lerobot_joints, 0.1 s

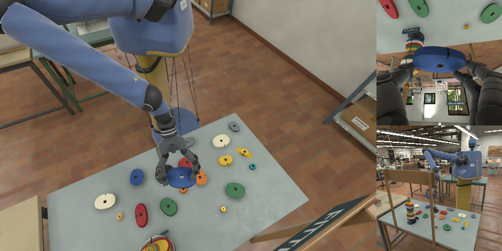R joints 48 120 -84 128 -30 -41 60, 369 -858 346, 39 -56 -73, 86 51 6, 100, tips 0 -65 177, 15 70 178, -15 45 178. Torso joints 894. Base. Camera 476 -1096 1076, -16 55 -82, 96 27 -1
{"j1.pos": 48.4, "j2.pos": 119.6, "j3.pos": -84.5, "j4.pos": 128.4, "j5.pos": -29.7, "j6.pos": -41.1, "j7.pos": 59.6, "grip.pos": 66, "thumb_x.pos": 0.0, "thumb_y.pos": -65.3, "thumb_z.pos": 177.0, "index_x.pos": 15.2, "index_y.pos": 69.5, "index_z.pos": 177.7, "middle_x.pos": -15.2, "middle_y.pos": 45.4, "middle_z.pos": 178.1, "t1.pos": 894.5, "forward.pos": 0.0, "left.pos": 0.0, "turn_left.pos": 0.0}

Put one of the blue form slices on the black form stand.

{"j1.pos": 49.8, "j2.pos": 128.0, "j3.pos": -89.1, "j4.pos": 131.9, "j5.pos": -17.4, "j6.pos": -31.9, "j7.pos": 42.7, "grip.pos": 56, "thumb_x.pos": 0.0, "thumb_y.pos": -49.8, "thumb_z.pos": 177.2, "index_x.pos": 15.2, "index_y.pos": 45.6, "index_z.pos": 178.3, "middle_x.pos": -15.2, "middle_y.pos": 45.6, "middle_z.pos": 178.5, "t1.pos": 894.5, "forward.pos": 0.0, "left.pos": 0.0, "turn_left.pos": 0.0}
